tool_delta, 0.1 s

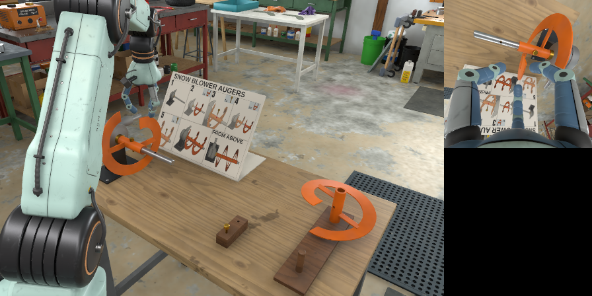R -220 422 976, -6 100 6, -64 -9 77, 47, tips 0 -32 146, 27 15 146, -27 16 147. Base. Camera 694, 1 49 87, 100 -2 0

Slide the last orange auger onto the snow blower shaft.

R473455504501500501501t500500500i501500500m500500500 B500500500
